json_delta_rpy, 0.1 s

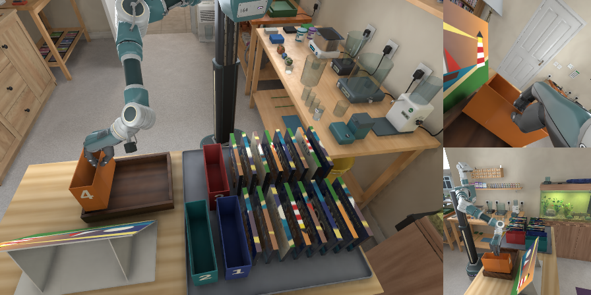R 477 -703 158, -2 -32 -95, -17 -93 32, 0, tips 14 39 123, 20 51 125, 4 50 125, -10 43 56, -22 42 51. Base. Camera 1035 -528 757, -60 27 -76, 39 92 1

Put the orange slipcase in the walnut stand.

{"arm": {"position": {"x": 1.8, "y": -2.9, "z": -7.0}, "rotation": {"roll": 0.0, "pitch": 1.0, "yaw": 0.0}}}
